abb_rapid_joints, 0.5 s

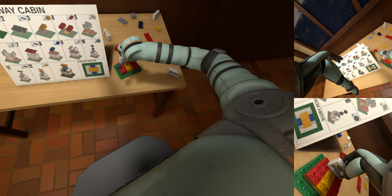R joints 51 50 -51 102 44 -83 78, 585 -210 761, 12 -17 -98, 99 9 10, 0, tips 13 33 102, 19 42 104, 3 43 105. L joints 150 49 -94 100 131 -95 109, 468 3 1179, 0 0 -100, -100 0 0, 81, tips 13 10 103, 18 -89 104, 3 -90 105. Torso joints 181. Base. Head -30 55. Camera 158 -37 1275, 32 -29 -90, -49 -87 10
T_ROB_R: MoveAbsJ [51.2,49.5,-50.7,102.0,44.0,-83.1,78.4], vmax, fine, tool0;
T_ROB_R: g_MoveTo 0.0;
T_ROB_R: Set_thumb [12.9,32.8,102.5];
T_ROB_R: Set_index [19.5,42.1,103.6];
T_ROB_R: Set_middle [3.1,43.1,104.8];
T_ROB_L: MoveAbsJ [149.6,49.1,-94.2,99.9,130.7,-94.7,108.9], vmax, fine, tool0;
T_ROB_L: g_MoveTo 80.6;
T_ROB_L: Set_thumb [12.7,10.3,103.3];
T_ROB_L: Set_index [17.8,-89.0,104.3];
T_ROB_L: Set_middle [3.4,-89.5,105.2];
Set_torso [181.2];
Set_base [0.0,0.0,0.0];
Set_head [-30.0,55.0];

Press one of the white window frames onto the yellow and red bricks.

T_ROB_R: MoveAbsJ [50.4,46.1,-49.6,101.9,40.7,-91.4,87.0], vmax, fine, tool0;
T_ROB_R: Set_thumb [13.8,42.2,98.8];
T_ROB_R: Set_index [16.7,37.3,100.8];
T_ROB_R: Set_middle [3.7,40.1,102.9];
Set_base [-0.1,0.0,0.0];
Set_head [-29.9,54.9];
